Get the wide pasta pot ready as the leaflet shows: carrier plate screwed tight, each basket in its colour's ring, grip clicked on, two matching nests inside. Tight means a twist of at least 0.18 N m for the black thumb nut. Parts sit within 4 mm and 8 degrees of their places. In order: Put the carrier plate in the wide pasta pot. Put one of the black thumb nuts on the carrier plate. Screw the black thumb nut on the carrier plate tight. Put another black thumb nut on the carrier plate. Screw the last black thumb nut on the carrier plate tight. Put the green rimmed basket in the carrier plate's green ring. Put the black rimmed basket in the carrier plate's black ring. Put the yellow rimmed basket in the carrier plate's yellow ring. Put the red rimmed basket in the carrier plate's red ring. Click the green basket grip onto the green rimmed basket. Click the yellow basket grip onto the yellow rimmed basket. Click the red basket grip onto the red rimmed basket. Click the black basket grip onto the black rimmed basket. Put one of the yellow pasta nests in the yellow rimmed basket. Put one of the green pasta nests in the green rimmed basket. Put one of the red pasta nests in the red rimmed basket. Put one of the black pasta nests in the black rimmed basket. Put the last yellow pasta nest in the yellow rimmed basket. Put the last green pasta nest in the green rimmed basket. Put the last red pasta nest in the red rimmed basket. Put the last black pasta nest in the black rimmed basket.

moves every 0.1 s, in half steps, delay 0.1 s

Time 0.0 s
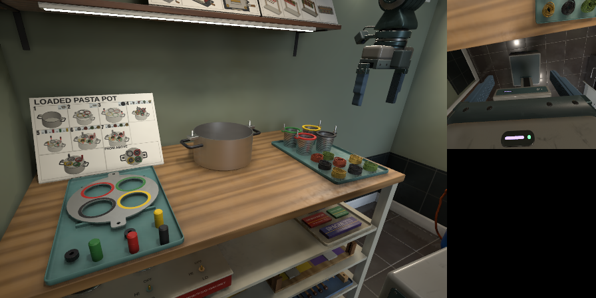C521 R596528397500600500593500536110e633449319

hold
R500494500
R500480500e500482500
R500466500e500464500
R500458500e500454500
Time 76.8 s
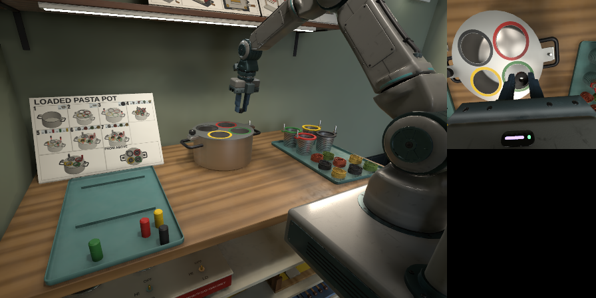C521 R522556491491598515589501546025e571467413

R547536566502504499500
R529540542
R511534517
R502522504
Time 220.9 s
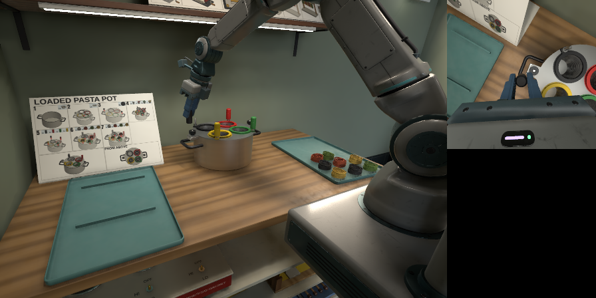C521 R470552459468593520556501583021e547465391

R504484600502534499500
R505492607502528499500
R505504598501520502500
R504520582501514502500
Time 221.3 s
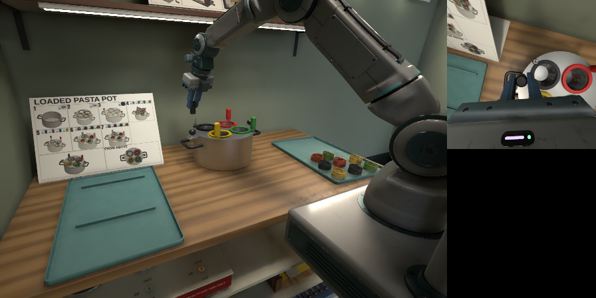C521 R471550480474593527573500568021e541476400

R503526552
R500526522
R500518504
hold
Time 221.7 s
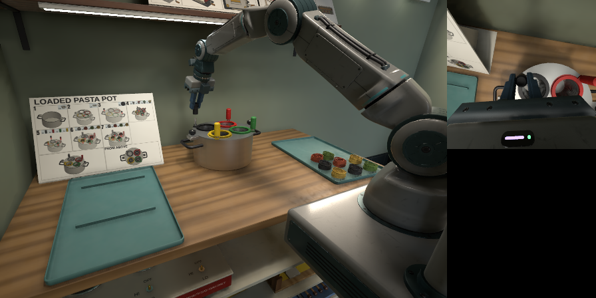C521 R471555490475593528576501565021e540481405

R499502498
hold
hold
R501502497
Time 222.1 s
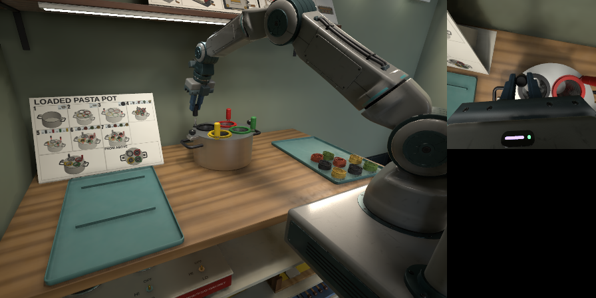C521 R471555489475593528576501565021e540481405

R501506497
R502510499
R500512500
R500510500
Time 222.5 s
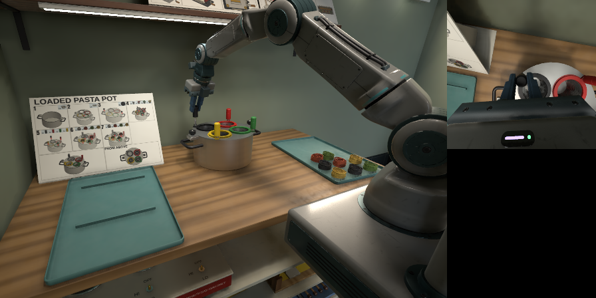C521 R471557489475593528576501565021e539482405

R499508498
R502508499
R502508499
hold
